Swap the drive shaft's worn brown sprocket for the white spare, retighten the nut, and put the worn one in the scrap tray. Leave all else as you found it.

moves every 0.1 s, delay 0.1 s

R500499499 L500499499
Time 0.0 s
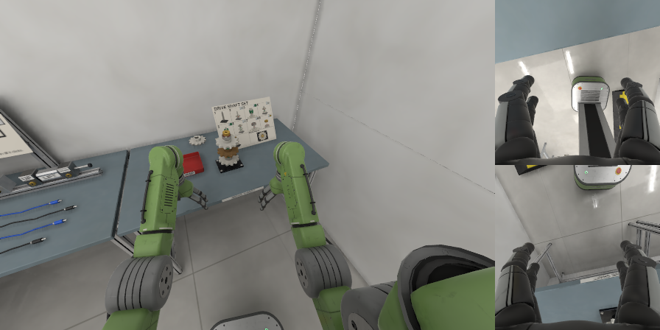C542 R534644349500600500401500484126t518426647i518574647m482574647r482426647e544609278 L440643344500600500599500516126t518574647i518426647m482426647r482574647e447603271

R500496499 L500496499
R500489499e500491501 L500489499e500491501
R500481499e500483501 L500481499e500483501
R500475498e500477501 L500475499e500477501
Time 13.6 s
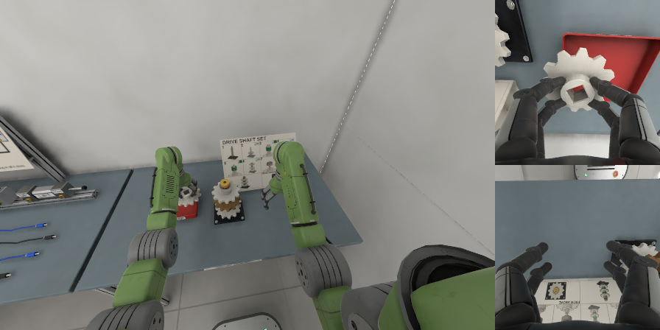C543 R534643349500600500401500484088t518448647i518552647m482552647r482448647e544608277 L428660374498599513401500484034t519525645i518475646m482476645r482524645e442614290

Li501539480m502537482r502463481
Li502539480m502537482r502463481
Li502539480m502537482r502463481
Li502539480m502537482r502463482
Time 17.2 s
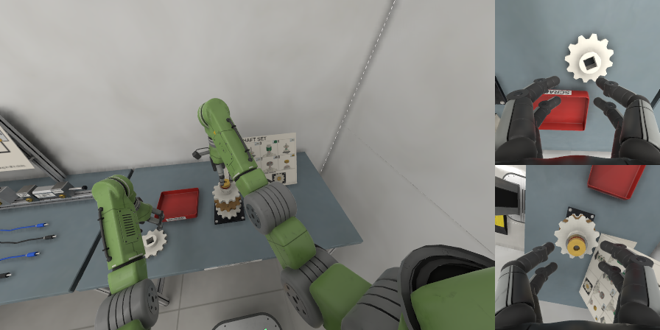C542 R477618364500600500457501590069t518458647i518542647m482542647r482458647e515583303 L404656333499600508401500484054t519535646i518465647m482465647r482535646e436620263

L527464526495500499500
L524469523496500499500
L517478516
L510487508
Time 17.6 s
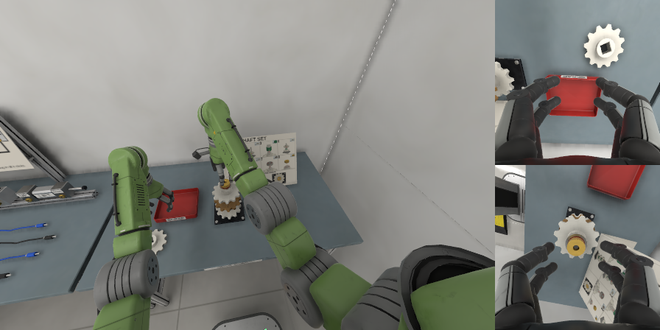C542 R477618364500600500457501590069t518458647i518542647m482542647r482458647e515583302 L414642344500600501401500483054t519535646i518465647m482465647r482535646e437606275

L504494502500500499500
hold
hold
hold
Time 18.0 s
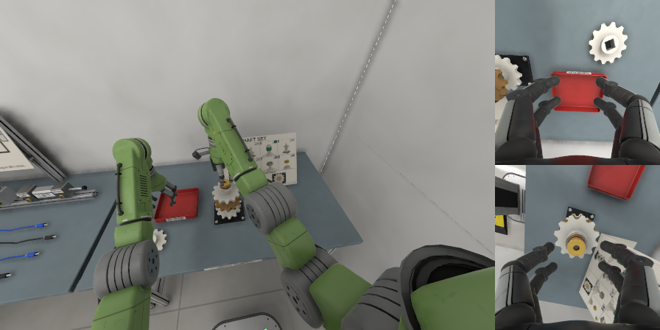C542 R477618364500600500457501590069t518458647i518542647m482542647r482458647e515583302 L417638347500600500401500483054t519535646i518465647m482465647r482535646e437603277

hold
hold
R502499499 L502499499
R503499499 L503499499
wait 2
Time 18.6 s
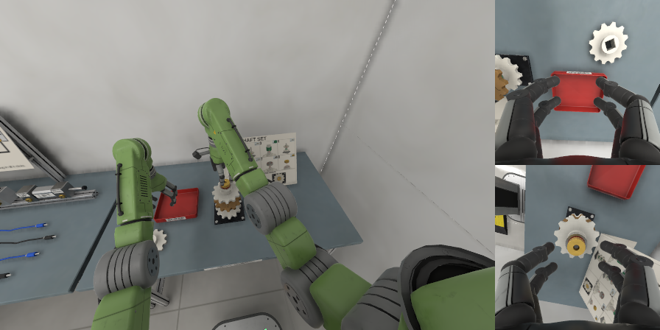C542 R477618364500600500457501590069t518458647i518542647m482542647r482458647e515583303 L417639347501600500401501483054t519535646i518465647m482465647r482535646e437603277

hold
R502505498500505500500t500505500i500495500m500495500r500505500
R503510498501510500500t500511500i500489500m500489500r500511500e502508499
R503513498500513500500t500512500i500488500m500488500r500512500e502509499
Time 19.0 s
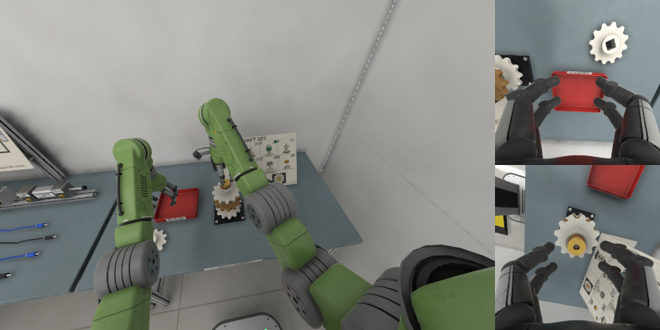C542 R478618364500600500459501591067t518459647i518542647m482542647r482458647e515583302 L417639347501600500401501483054t519535646i518465647m482465647r482535646e437603277

R502512498500513500500t500504499i500494499m500494499r500506499e501507499
R502513498500513500500t500514496i500479495m500479495r500521495e501508499
R502512499501513500500t500501500i500499500m500499500r500501500e501508498
R502512499500513500500t500510498i500488497m500488497r500512497e501508499
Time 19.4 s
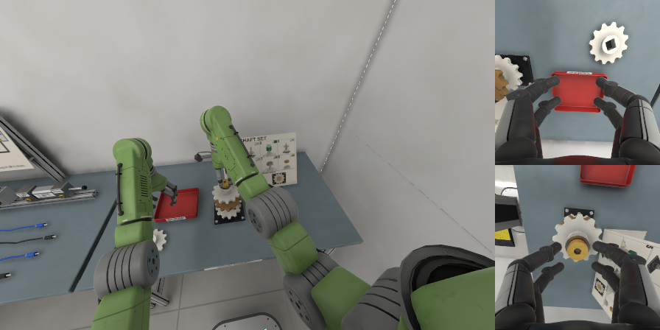C542 R478624364500600500476500597040t518471645i518527645m482527645r482473645e516586301 L417638347501600500401501483054t519535646i518465647m482465647r482535646e437603277

R502512499500513500500t500496502i500507502m500507502r500493502e501508499
R502512499500512500500
R501510498500510500500t500499501i500501502m500501502r500499502
R501505499t500509501i500491501m500492501r500508501
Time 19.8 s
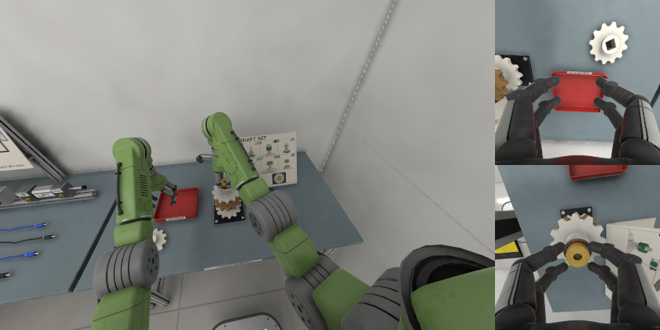C542 R478628364501600500493500600034t518475646i518524645m482524645r482476645e516589301 L417638347501600500401501484054t519535646i518465647m482465647r482535646e437602277

R501501499501499501500t500512500i500488500m500488500r500512500
R501499499501496501500t500504499i500494499m500494499r500506499
R501499498500496500500t500512495i500482493m500481493r500519493
R501499498500496500500t500520490i500471485m500470485r500531485
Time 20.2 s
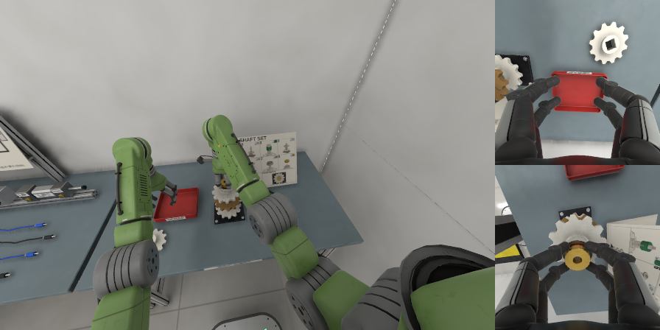C542 R478630364500600500497500600022t518481647i518519647m482519647r482480647e517591301 L417638347501600500401501484054t519535646i518465647m482465647r482535646e437602277

R501499499500495500500t500522490i500468483m500467483r500533483
R501498498500495500500t500522489i500466481m500466481r500535480
R501498498500492500500
R501498498500474501500i500467482m500468482r500534481
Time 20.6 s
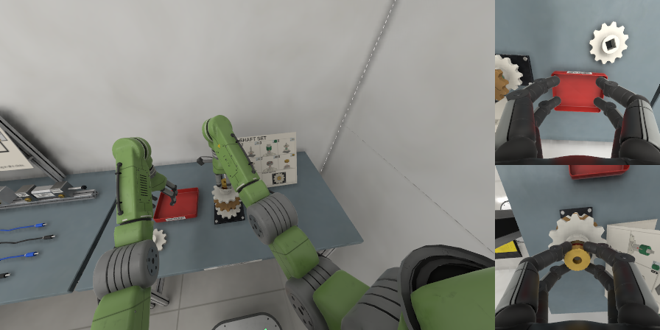C543 R478630364500600500491500600016t519484645i518516645m482516646r482483646e516591300 L417638347501600500401501484054t519535646i518465647m482465647r482535646e437602277

R501498498500455501500t498519490i500468483m500470483r500532482
R500498498500444500500t497518491m500472484r500531483
R500498498500441500500i500469484m500472485r500530484
R501498497500440500500e500494501 Le499499502
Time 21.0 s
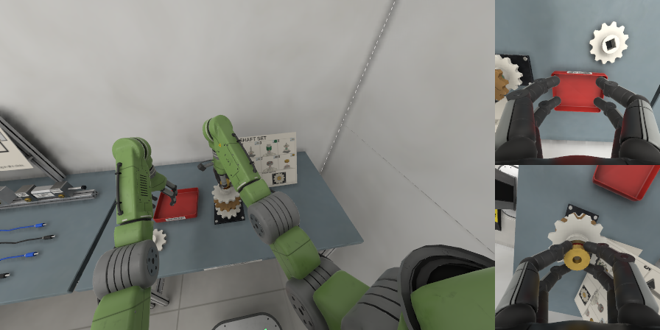C543 R479630364500600500450500587015t521485645i518517645m482514645r482484645e517588299 L417638346501600500401501483054t519535646i518465647m482465647r482535646e437602277

R501498498500441501500e500498502
R501498498500441501500e499500503
R501498498500442500500e499498503
R501498498500442500500e498498503
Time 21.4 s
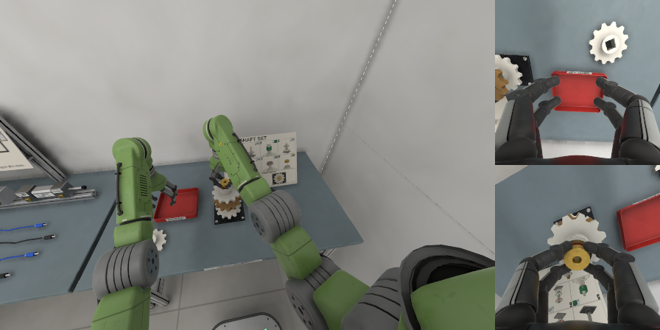C543 R478631364499600499401499510016t520485645i518516645m482515645r482484645e517587299 L417638347501600500401501483054t519535646i518465647m482465647r482535646e438602277

R501498498500442500500e499498503
R502498498500442500500i501469483m501472485r501530484e499500503
R502498498500442500500e499499503
R502498498500442500500i501469483m501472485r501530484e499498503
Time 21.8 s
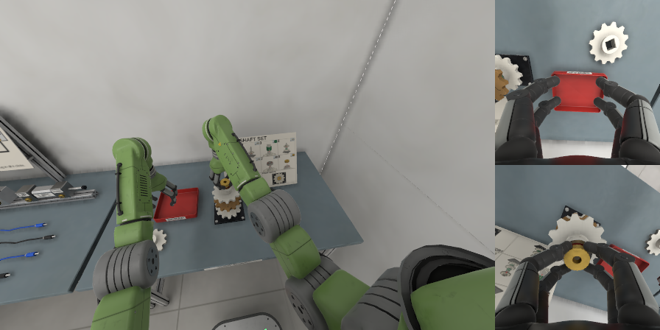C543 R478631364500600499425500433016t520485645i518516645m482515645r482484645e517587300 L417638347501600500401501483054t519535646i518465647m482465647r482535646e438602277

R502498499500442501500i501469483m501472485r501530484e499498503
R502498499500441501500i501469483m501472485r501530484e499499503
R502498499500442500500i502469484m502472485r502530484e499499503
R501498499500442500500i502469483m502472485r502530484e498499502
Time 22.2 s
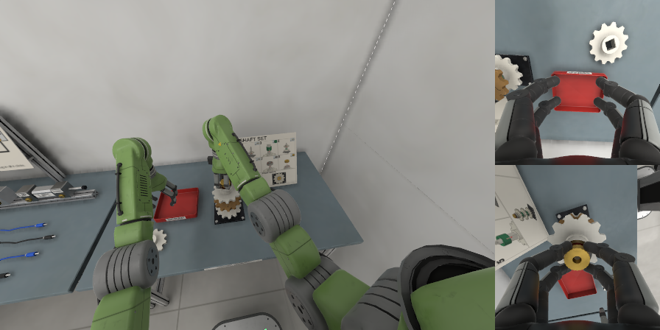C542 R478631364500600499499499400016t520485645i518516645m482515645r482484645e517587300 L417638347501600500401501483054t519535646i518465647m482465647r482535646e438602277

R501498499500442500500i502469483m502472485r502530484e499500502
R501498499500442501500t497518492i502469484m502472485r502530484e499499502
R501498499500442501500i502469484m502472485r502530484e500498502
R501498499500442500500i502469484m502472485r502530484e499499502
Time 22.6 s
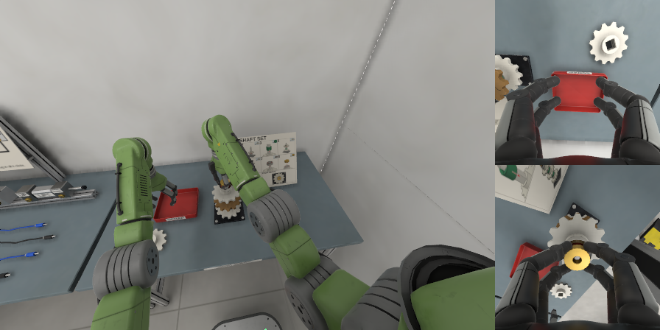C542 R478630364501600499573499432016t520485645i518517645m482515645r482484645e517587300 L417638347501600500401501483054t519535646i518465647m482465647r482535646e437602277

R501498499500442500500i502469484m502472485r502530485e499499502
R501498499500442500500i502470484m502472485r502530485e499500502
R501498499499446501500t498514494i502476489m502479490r502523490e500498502
R500498499500463500500t499505498i501492497m501492497r501508497
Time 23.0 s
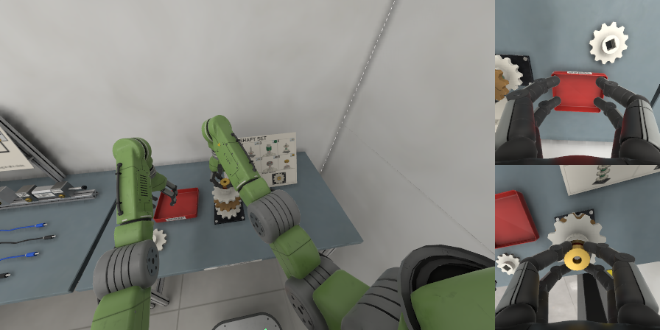C542 R479631364501600500600499498016t520485645i518516646m482515645r482484645e517587300 L417638347501600500401501483054t519535646i518465647m482465647r482535646e437602277

R500498499500482500500t500499500i500501500m500501500r500499500
R500498499500493500500t500499500
R500499499500500500500t500498500i500501500m500501500r500499500
R501499499500521500500t499498500i500501500m500501500r500498500
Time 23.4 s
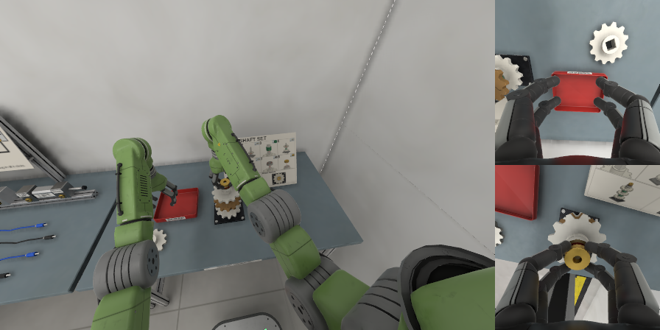C542 R478630364501600500590499543020t521483645i518519646m482517646r482482646e517586300 L417638347501600500401501483054t519535646i518465647m482465647r482535646e437602277

R501499499500544500500t499494500i500505500m500506500r500494500
R501499499500556500500t498491501i500507500m500509500r500491500
R501500499500558500500m500509500r500492500
R501500498500558500500m500505500r500496500e499505504
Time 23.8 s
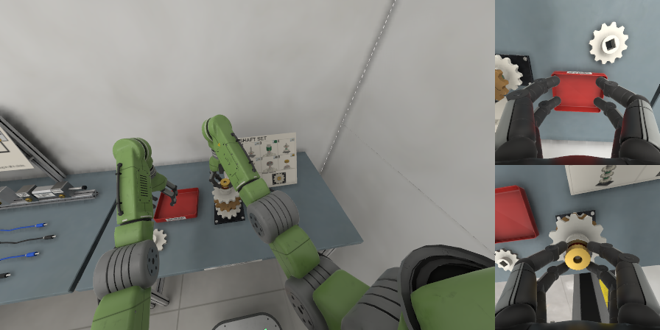C542 R478630364501600499600499494031t519477646i518524646m482523646r482477646e517589300 L417638347501600500401501483054t519535646i518465647m482465647r482535646e438602277

R501499498500558500500t500499500m500501500e499499502
R501499498500558499500e500498502
R502500499500557499500e499500502
R501499499500557500500e500500503
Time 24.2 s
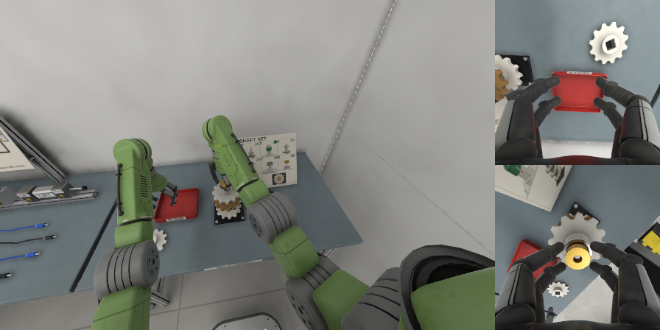C542 R478631364501600499562499422038t519473646i518527646m482528646r482473646e516590301 L417639347501600500401501484054t519535646i518465647m482465647r482535646e437603277

R501499499500558500500e500499502
R501499499500558500500e500499501
R502499499500558499500e500500502
R502499499500558499500e500500501
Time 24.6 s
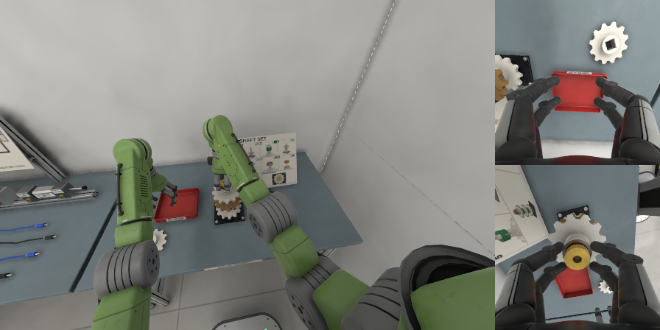C542 R478631364500600499484499401038t519473646i518527646m482527646r482473646e517590301 L417639347501600500401501483054t519535646i518465647m482465647r482535646e438603277

R501499498500558500500e500500501
R501500498501558500500e500500501
R501500499500558500500e500501502
R501499499500557500500e499500503
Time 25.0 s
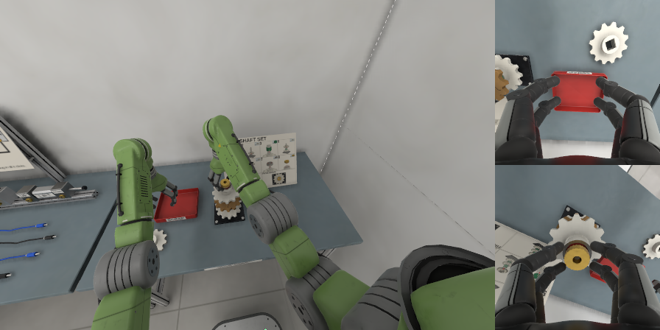C542 R478631364500600499422499437038t519473646i518527646m482527646r482473646e517591301 L417639347501600500401501483054t519535646i518465647m482465647r482535646e438603277

R501499499500557500500e499500502
R501499499500558500500e500499501
R501499499500558500500e500500502
R501499498500558500500e499500501
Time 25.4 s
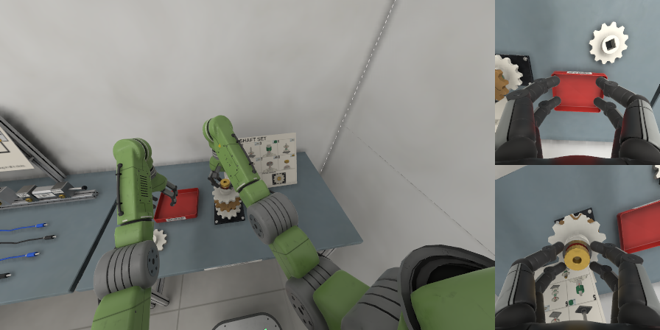C542 R478631364500600499403500525038t519473646i518527646m482527646r482473646e517591301 L417639347501600500401501483054t519535646i518465647m482465647r482535646e438603277

R501500498500558499500e499501501
R502499499500558499500e499500501
R502499499501554500500e500500501
R501499499501535500500
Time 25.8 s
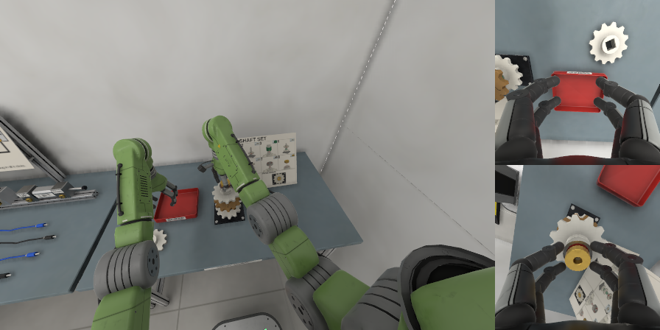C542 R478631364500600499444501583038t519473646i518527646m482527646r482473646e516591301 L417639347501600500401501483054t519535646i518465647m482465647r482535646e437603277

R501500498500514500500
R501499499
hold
hold
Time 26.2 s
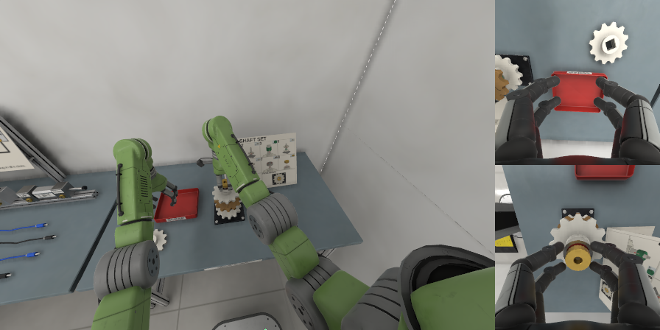C542 R478631364500600500483500599038t519473646i518527646m482527646r482473646e516591301 L417639347501600500401501484054t519535646i518465647m482465647r482535646e438603277

R502499499500498500500t500502500i500498500m500498500r500502500
R502499498500496500500t500508500i500492500m500492500r500507500
R501499498500496500500t500511500i500489500m500489500r500511500
R501500499500496500500t500504500i500496500m500496500r500504500
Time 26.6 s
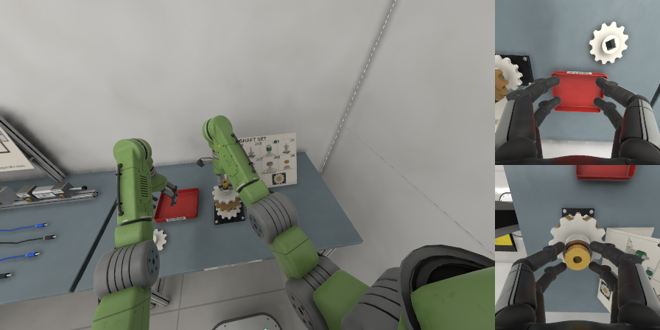C542 R479631364500600500480501598033t519476646i518525646m482525646r482475646e517591300 L417639347501600500401501483054t519535646i518465647m482465647r482535646e438603277

R501500499500496500500t500506498i500489497m500489497r500511497
R501499499500492500500t500516492i500475488m500475488r500525489
R501499499500475501500t500526486i500463478m500463478r500537479
R501498498500456501500t499526486i500463478m500463478r500537478
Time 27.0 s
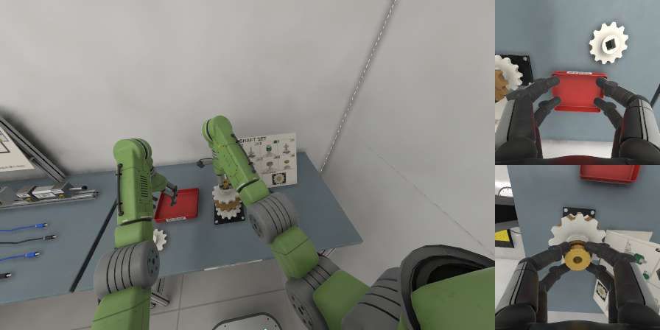C542 R478631364501600499473501596018t519483645i518517645m482517646r482482645e516590300 L417639347501600500401501483054t519535646i518465647m482465647r482535646e438603277

R501498498500446501500i500465480m500465480r500536479
R501497498500444501500t498522488i500465479m500465479e500495501
R502497498500443501500
R502497498500443500500e500497502
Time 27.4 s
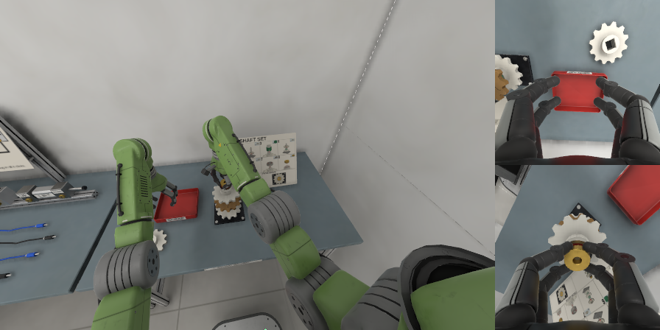C543 R478631364500600499417500556014t520486644i518516645m482516645r482483645e517588300 L417639347501600500401501483054t519535646i518465647m482465647r482535646e438603277

R501497499500444500500e499499503
R501497499500444501500e499501503
R502497499500443501500e499499503
R502497499500443501500e499497503
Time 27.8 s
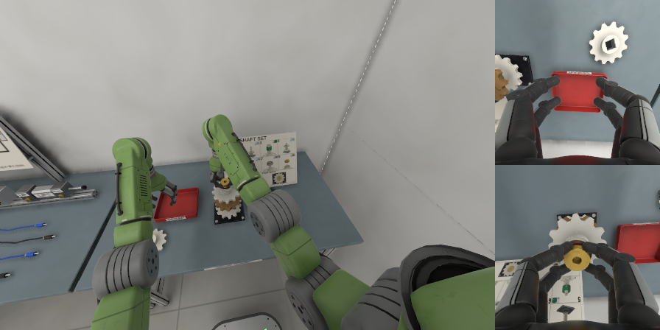C543 R478630364500600499402500479014t520486644i518515645m482516645r482483645e517587300 L417638347501600500401501483054t519535646i518465647m482465647r482535646e438602277

R501497499500444500500e499496503
R501497499500443500500e499497503
R501497499500443500500e499499503
R501497499500443501500e499499503
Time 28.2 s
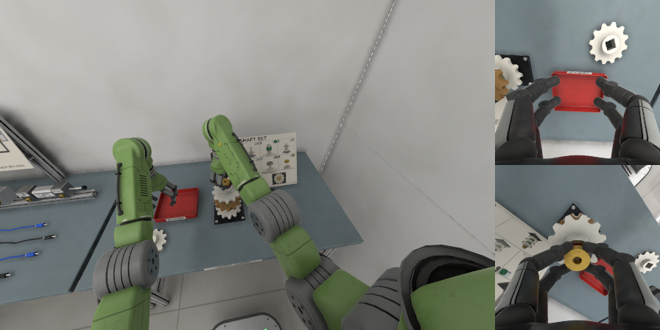C542 R479630364500600499448499414014t520486644i518515645m482516645r482483645e517587300 L417638347501600500401501483054t519535646i518465647m482465647r482535646e438602277

R501497499500444500500e499498503
R501497499500443500500e499497503
R501497499500443500500e499497503
R501497499500444500500e499499503
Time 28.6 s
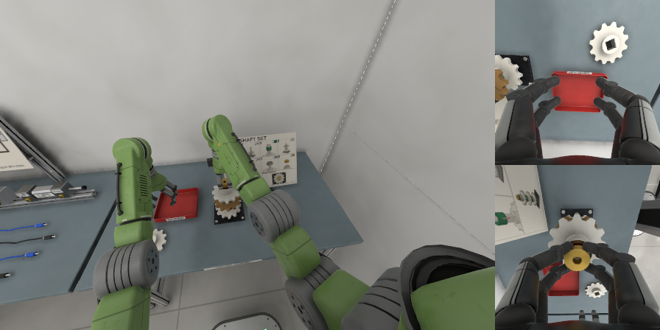C542 R478630364501600499527499404014t520486644i518516645m482516645r482483645e517587300 L417638347501600500401501483054t519535646i518465647m482465647r482535646e437602277

R501497499500444500500e499499503
R501497499500443500500e499498503
R501497499500443500500e499497502
R501498499500444500500e499498502
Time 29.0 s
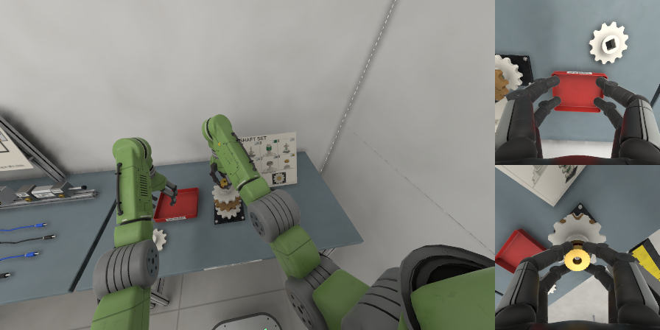C543 R479630364501600499583499444014t520486644i518516645m482516645r482483645e517587300 L417638347501600500401501483054t519535646i518465647m482465647r482535646e437602277

R501497499500444500500e499498502
R501497498500446500500t499517492i500472486m500472486r500528486e499497502
R501498498500464500500t500506498i500490497m500490497r500510497
R501498498500483500500t500499500i500501500m500501500r500500501
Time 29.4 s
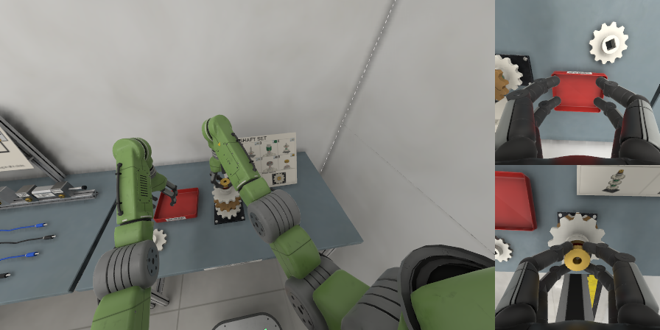C543 R479630364501600500595499530014t520486644i518516645m482516645r482483645e517587299 L417638347501600500401501483054t519535646i518465647m482465647r482535646e437602277

R501498498500494500500r500499500
R501499499500500500500t499499499i500501499m500501499r500499499
R501499499500521500500t499498499i500501499m500501499r500499499
R502499498500543500500t499494500i500505500m500505500r500495500
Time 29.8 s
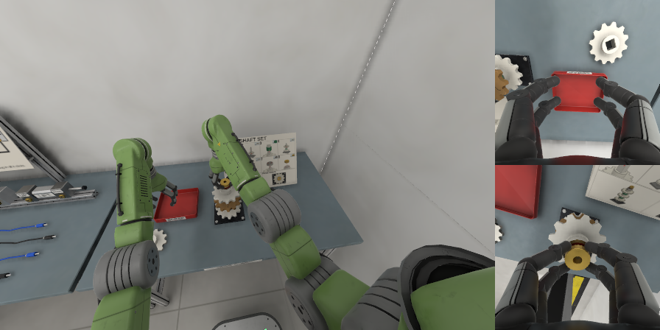C543 R479630364501600500590499544019t520484644i518519645m482519645r482481645e517586299 L417639347501600500401501483054t519535646i518465647m482465647r482535646e438602277

R502499498500555500500t499491502i500507501m500506501r500493501
R501500499500558500500i500507501m500506501r500493501
R501500499500558500500i500504501r500496501e498505505
R501499499500558500500e499500503
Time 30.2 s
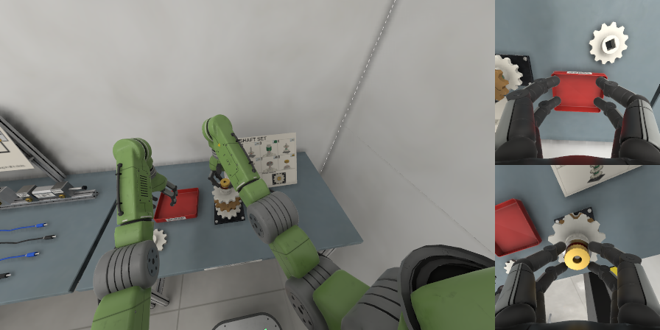C542 R479630364501600499597499476034t519475646i518525646m482525646r482475646e516590301 L417639347501600500401501483054t519535646i518465647m482465647r482535646e437603277

R501499498500558500500e500499503
R501499498500558499500e499499502
R502499499500558499500e499499502
R501499499500557500500e500500503
